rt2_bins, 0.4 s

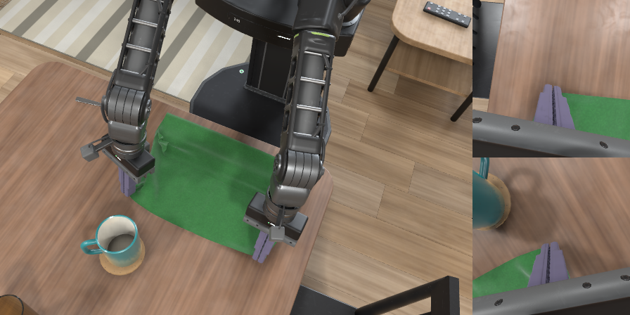R 723 -100 31, 18 -6 -98, -32 -95 0, 2. L 741 228 31, 30 -3 -95, -8 -100 0, 2. Camera 1056 246 904, -50 -15 -85, -39 92 7

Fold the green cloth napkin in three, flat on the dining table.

0 136 127 134 127 121 161 255 128 128 133 128 128 128 255
